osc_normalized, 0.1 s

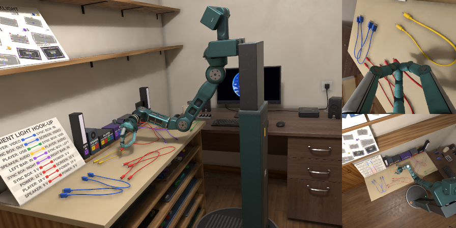R 528 319 891, 3 64 -77, -1 -77 -64, 1, tips 0 -8 153, 8 4 149, -8 4 149. Base. Camera -419 1508 1426, 45 -86 -25, -89 -45 -9

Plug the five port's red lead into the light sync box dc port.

[0.052, -0.128, 0.054, 0.054, -0.001, -0.159, 1.00, 0.000, 0.000, 0.000, 0.000, 0.000, 0.000, 0.000, 0.000, 0.000, 0.000, 0.000, 0.000]
